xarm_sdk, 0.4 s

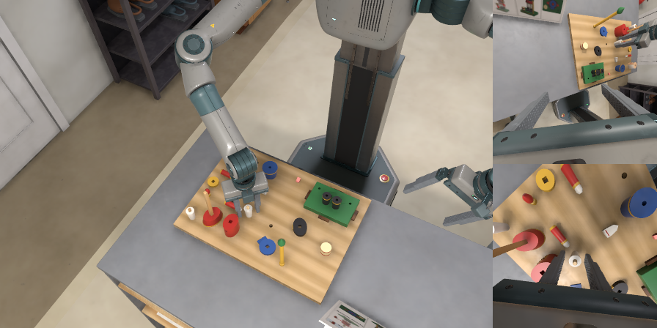R 664 -84 892, 0 0 -100, -71 71 0, 47. L 517 387 1092, 1 -50 -87, 0 -87 50, 128. Base. Camera 1194 330 2101, -46 -34 -82, -51 86 -7
right.set_servo_cartesian([663.6, -83.7, 891.5, -179.8, 0.1, -135.0])
right.set_gripper_position(314)
left.set_servo_cartesian([517.3, 386.6, 1091.7, 150.2, -0.6, 0.2])
left.set_gripper_position(850)
base.move(0.0, 0.0, 0.0)

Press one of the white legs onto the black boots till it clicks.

right.set_servo_cartesian([663.9, -83.5, 891.3, -179.8, 0.0, -134.5])
right.set_gripper_position(49)
left.set_servo_cartesian([517.3, 386.7, 1091.6, 150.2, -0.6, 0.2])
base.move(-0.1, -0.1, 0.0)
